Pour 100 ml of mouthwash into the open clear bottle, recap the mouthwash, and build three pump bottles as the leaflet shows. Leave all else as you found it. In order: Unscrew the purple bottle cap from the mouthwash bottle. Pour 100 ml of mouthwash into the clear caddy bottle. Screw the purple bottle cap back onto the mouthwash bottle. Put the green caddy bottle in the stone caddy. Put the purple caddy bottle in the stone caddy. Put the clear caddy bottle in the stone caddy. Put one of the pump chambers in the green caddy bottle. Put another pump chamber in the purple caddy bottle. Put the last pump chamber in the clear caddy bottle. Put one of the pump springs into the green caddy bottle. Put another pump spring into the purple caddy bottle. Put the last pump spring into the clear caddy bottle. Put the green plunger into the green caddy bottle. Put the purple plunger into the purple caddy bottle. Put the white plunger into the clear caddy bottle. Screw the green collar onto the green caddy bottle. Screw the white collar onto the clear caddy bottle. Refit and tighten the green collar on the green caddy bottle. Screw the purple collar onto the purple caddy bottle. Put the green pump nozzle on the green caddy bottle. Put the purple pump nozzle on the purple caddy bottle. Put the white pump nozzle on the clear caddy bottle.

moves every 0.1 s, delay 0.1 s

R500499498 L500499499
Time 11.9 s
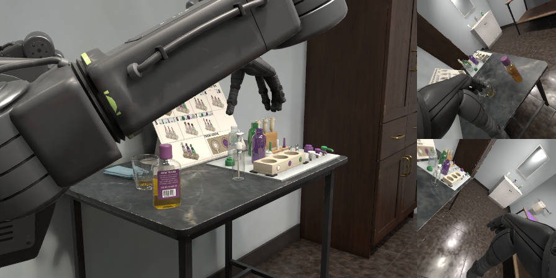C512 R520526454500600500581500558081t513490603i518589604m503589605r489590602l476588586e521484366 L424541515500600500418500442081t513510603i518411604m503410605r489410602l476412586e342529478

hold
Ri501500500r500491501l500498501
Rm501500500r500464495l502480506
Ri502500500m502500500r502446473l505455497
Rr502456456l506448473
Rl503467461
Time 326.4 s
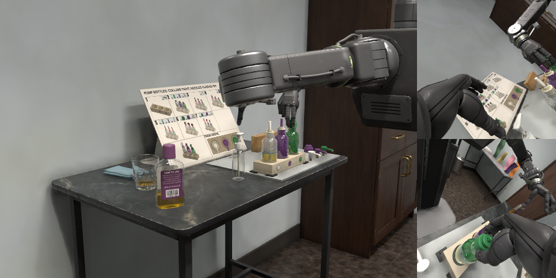C512 R570560615502600501464502407027t513519604i520558605m505558605r492536548l482535543e648507646 L521543571493577564509564424080t513507604i518414605m503415606r489414603l476414587e518512452

Rt500510498
R502502500t501518496i499490498m500491497r500500501l500499501
R502504500t502529489i498484495m500485494
R501506500t503533487i498482494m500483493
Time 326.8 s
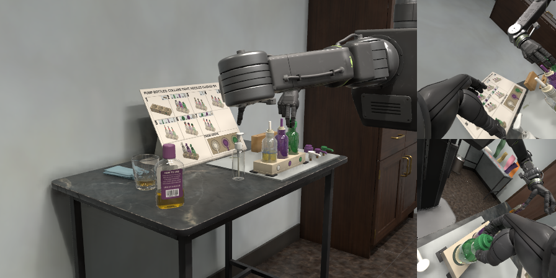C512 R570560615502600501464502407026t513520604i520558605m505558605r492536548l481535544e648507646 L521543571493577564509564424080t513507604i518414605m503415606r489414603l476414587e518512452

R501507500t503531488i498483494m500484493r500500499l501500499
R501508500500506500500t503528490i498485495m500485494
R501507500500516500500t502524492i498487496m499488495l500501499e511498501
R501507501500532500500t502519495i498491498m499491497e521495501
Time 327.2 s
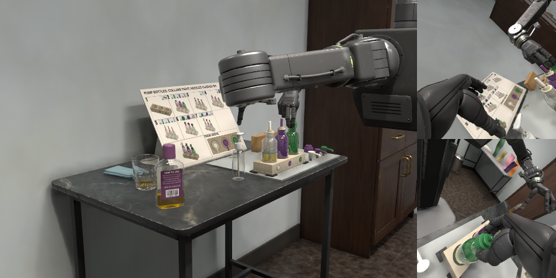C512 R570561615502600502459502409025t512520604i521557605m506558605r492536547l482535543e649507646 L521543571493577564509564424080t513507604i518414605m503415606r489414603l476414587e518512452

R501507501500549500500t502514497i498493499m499493498e529490500
R501507502499561501500t503511498i498495499m500494499e533488499
R501504501499566502500t504509499i498495499m500494499
R501501499499568502500t502511498
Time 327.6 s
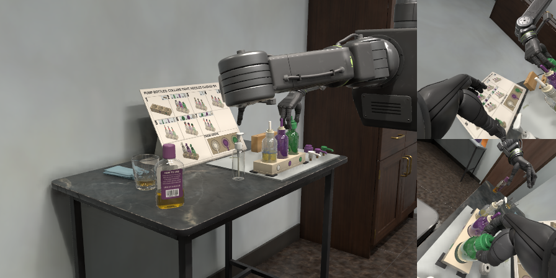C512 R570563616504600502415504447027t512518604i520557605m505557605r492536547l481535543e658503646 L521543571493577564509564424080t513507604i518414605m503415606r489414603l476414587e518512452

R501500498499569502500t502516496i499494498m500494498
R500500498499570503500t501517495i499493498
R500500500500572503500t502519495i499492498m500493498
R499499500500572503500t503524493i499490498m500490497e460498501
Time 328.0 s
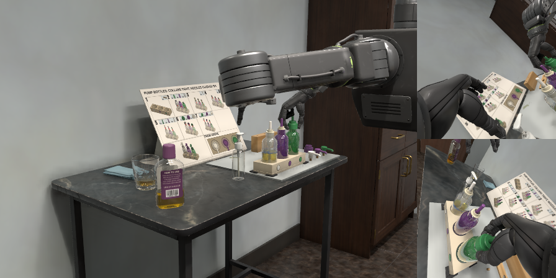C512 R571563615504600498402504520026t511519604i520557605m505558604r492536547l481535543e658504646 L521543571493577564509564424080t513507604i518414605m503415606r489414603l476414587e518512452

R499499500501573503500t505531488i498486496m500486495e441479497
R499500498501572502500e422444485
R500500499502572501500t505527490i498488496m500487495e411421468
R502500502503572500500t507523492i498489497m499488496e412417453
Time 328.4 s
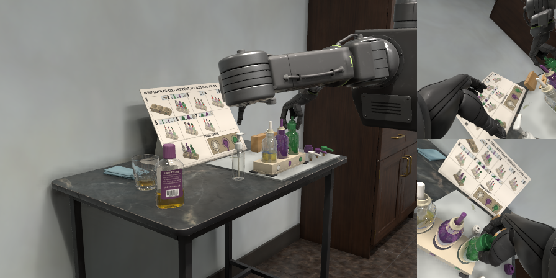C512 R570563614500600495445504584024t505521603i521556605m506559605r492536547l481535543e637491643 L521543572493577564509564424080t513507604i518414605m503415606r489414603l476414587e518512452

R503499504503573499500t511517496i498493498m499489497e421432445
R503499503503564499500t514512498i498496499m499492498e440455452
R502498502502543500500t509507499i498497499m500495499
Rt504505499i499497499m500497499
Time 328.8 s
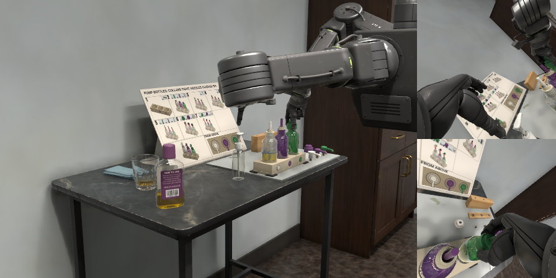C512 R570563615498600498512502599025t513520604i521558605m505558605r492536547l481535543e617474628 L520543571493577564509564424080t513507604i518414605m503415606r489414603l476414587e518512452

Rt501507499i499495499m500496499
Rt500516496i498491498m500492498r500500501l501499501
Rt501528490i498485496m500487495
Rt503536484i497481494m500483493
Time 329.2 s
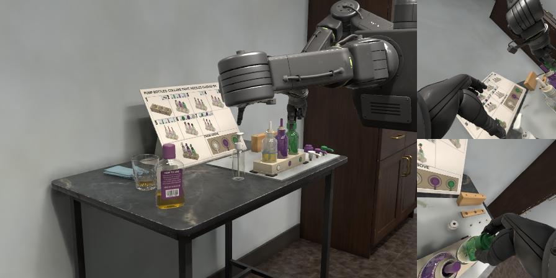C512 R571563616498600499519502598026t514519604i520558605m505558605r492536548l482534543e616473627 L521543571493577564509564424080t513507604i518414605m503415606r489414603l476414587e518512452

Rt502535485i498482494
Rt502533486r500500499l500501499
R501497500501500499500t501518495i498491498m499491497e497496496
R501493499501500498500t501500500i499500500m499500500r500500501l500499500e496492493
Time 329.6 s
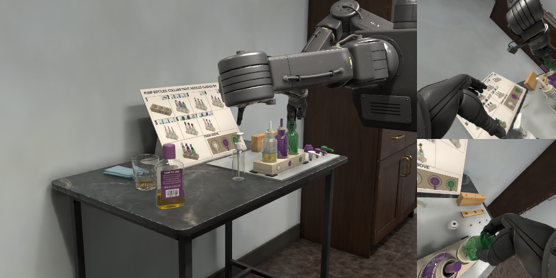C512 R571563616498600499519501598025t512520604i522557605m505558605r492536547l482535543e615473627 L521543571493577564509564424080t513507604i518414605m503415606r489414603l476414587e518512452

R501492499501497498500t501499500i499501500m500501500r500500501l500499501e497487490
R501494499501491499500t501499500i500502500m501501500e499483488
R501496500501477500500t500499500i500502500m500502500e506482492
R501498500500460500500t500498500i500503500m500502500e518485502
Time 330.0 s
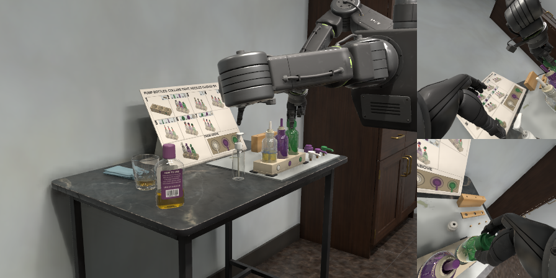C512 R570561615500600500510500600030t513517604i521560605m505560605r492536548l482534544e615468623 L521543571493577564509564424080t513507604i518414605m503415606r489414603l476414587e518512452

R502499500500445500500t500493500i499507500m500508500r500499502l500500501e534494516
R502499499500437500500t500494500m500506500r500498503l500500503e551513534
R502500498500434500500t500496500r500499502l500499502e567534547
R501499499500433500500r500500502l501498503e578551550
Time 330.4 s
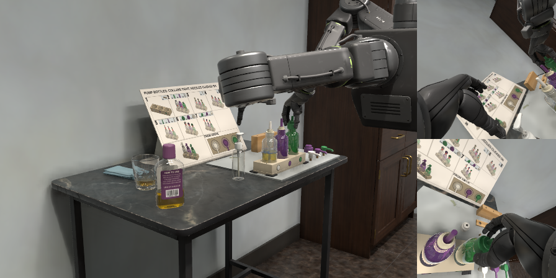C512 R570561615501600499448501586043t513512604i520567605m505567605r492534551l482534546e628469632 L521543571493577564509564424080t513507604i518414605m503415606r489414603l476414587e518512452

R502500500500432501500r500500502l501499503e582559543
R502499501500432502500e578558531
R503499502500433502500t499500500r500500502e566551519
R502499502500435502500l500500501e548536510
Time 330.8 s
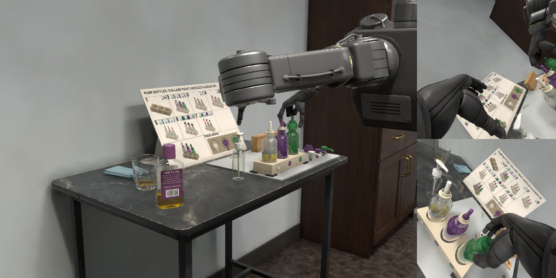C512 R571561614503600499404503527043t513511604i520567605m505567605r492534553l482533549e652486644 L521543571493577564509564424080t513507604i518414605m503415606r489414603l476414587e518512452

R501499502500438502500r500500502l500500501
R499498502499441503500l500500501e512520503
R498498501499443503500e501528504
R499498501498440502500
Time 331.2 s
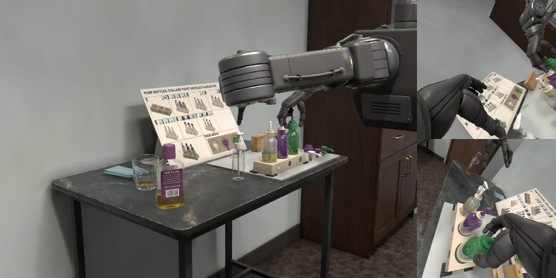C512 R571561615502600502408503461043t512511604i520567605m505567605r492534555l482533550e658494645 L521543571493577564509564424080t513507604i518414605m503415606r489414603l476414587e518512452

R500498499498437501500
R501498498498433501500
R501498497497434501500e457513500
R501498497497450501500
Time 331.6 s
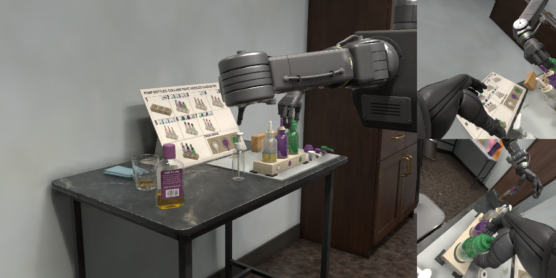C512 R571561615501600502455502411043t512511604i520567605m505567605r492534555l482533550e650502646 L521543571493577564509564424080t513507604i518414605m503415606r489414603l476414587e518512452

R500498498
R501499499499488500500
hold
hold
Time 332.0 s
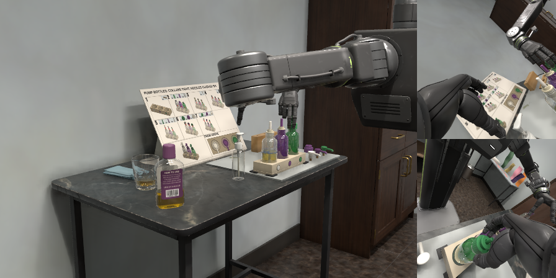C512 R571561615500600500479500402043t512511604i520567605m505567605r492534555l482533550e645502646 L521543571493577564509564424080t513507604i518414605m503415606r489414603l476414587e518512452

hold
Rt500505500i500495500m500495500
R500499499t500511500i500489500
Ri500495500m500495500
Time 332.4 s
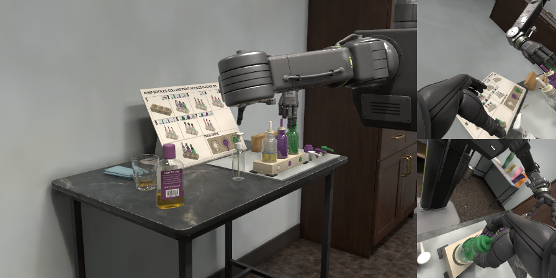C512 R571561615500600500479500402035t512515604i520563605m505563605r492534555l482533550e645502646 L521543571493577564509564424080t513507604i518414605m503415606r489414603l476414587e518512452

Rt500504500i500495500m500495500
R501501500t500498500i500499500m500495500
R501502500t502519494i499487497m500491497r500500499l500500499
R501505500t505540481i497479492m500483492r500500498l500500498
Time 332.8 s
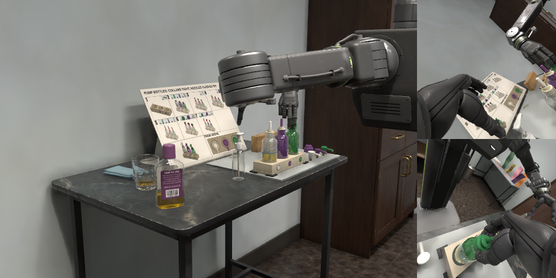C512 R570561615500600500479500402028t512518604i520559605m505558605r492534555l482533550e644502646 L521543571493577564509564424080t513507604i518414605m503415606r489414603l476414587e518512452

R501507499500502500500t506544477i497478491m500482491
R501506499500511500500t506540480i497479492m499484492r500500498l501500498
R501506499500524500500t507543476i497476491m499482491r500500498l501501498
R501506500500542500500t508544475m499481491r500500498e528493501
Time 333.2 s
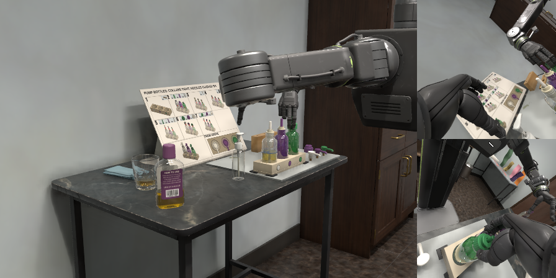C512 R570562615500600500470500405025t510521604i519558605m504558604r492534552l483533547e646502646 L521543571493577564509564424080t513507604i518414605m503415606r489414603l476414587e518512452

R501506500500556500500t509540479i498478492m500483493r500500498l500500498e534485500
R501506501500562500500t511535484i501482494m500486495r500500498l500500498
R501506501500562501500t515530489i501486496m500488496r500500498
R501504499499560501500t513519494i500491498m500493498r500500498l500500498e520488498
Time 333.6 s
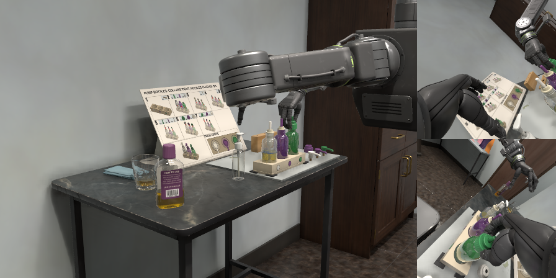C512 R570563616502600502419502441017t506526602i521556604m504555603r492534550l483533545e656497646 L521543571493577564509564424080t513507604i518414605m503415606r489414603l476414587e518512452

R501502497499560502500t512509498i498495499m501500500r499500498e514505500
R501502497499561502500t510499501i498498500m500505502r499501498l500500498
R500501498500566503500t508493502i498501500m501507502l500501499
R498499499501570504500t503498501i499497500m500500501r500501501l500501501e472512502
